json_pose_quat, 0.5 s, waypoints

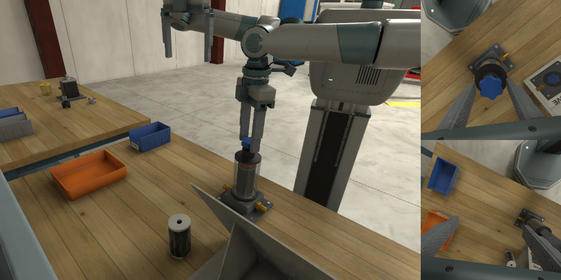R 407 -485 418, 0 0 -100, 0 100 0, 128. L 502 -236 222, 0 0 -100, 74 67 0, 62. Base. Camera 1091 -75 536, -80 -38 -46, -44 90 2
{"right": {"position": [0.407, -0.485, 0.418], "rotation": [0.001, 0.000, -1.000, -0.002], "gripper": 0.128}, "left": {"position": [0.502, -0.236, 0.222], "rotation": [0.002, -0.403, -0.915, 0.001], "gripper": 0.062}, "base": [0.000, 0.000, 0.000]}

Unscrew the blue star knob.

{"right": {"position": [0.406, -0.486, 0.417], "rotation": [0.000, 0.000, -1.000, -0.004]}, "left": {"position": [0.502, -0.235, 0.217], "rotation": [0.001, -0.396, -0.918, 0.001], "gripper": 0.022}}
